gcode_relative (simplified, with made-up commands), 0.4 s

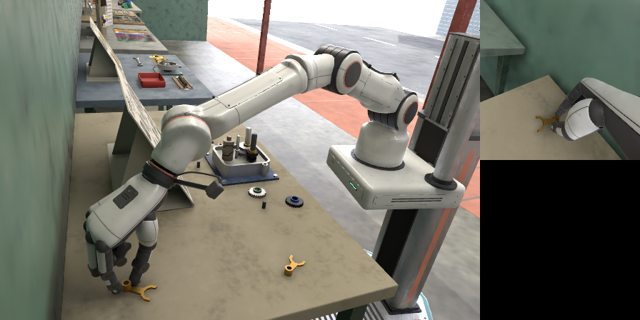R 807 446 22, 1 1 -100, 86 52 1, 2, tips 22 50 177, 23 84 180, 9 62 105, -14 57 94, -30 56 85. Base. Camera 728 958 534, -19 -87 -45, -98 17 9

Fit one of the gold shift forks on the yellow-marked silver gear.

G91 G1 X0.0 Y-0.3 Z5.5 A0.0 B0.0 C0.0 S0.0
M100 (thumb) 1.9 21.7 -9.8
M100 (index) 3.1 -19.9 -10.2
M100 (middle) 0.1 -0.1 -5.0
M100 (ring) 0.1 -0.2 -3.5
M100 (little) 0.7 0.0 -4.1
